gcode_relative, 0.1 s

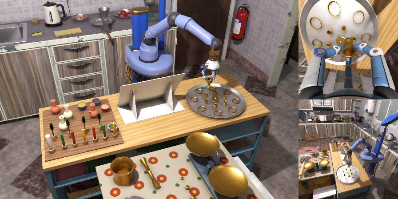R 569 254 176, -1 -1 -100, -97 24 1, 29, tips 0 -22 146, 21 12 146, -19 12 146. Base. Camera 1938 -661 1176, -76 27 -59, 33 94 0

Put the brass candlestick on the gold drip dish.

G91 G1 X8.5 Y12.5 Z-12.6 A0.0 B0.2 C2.5 S14.5
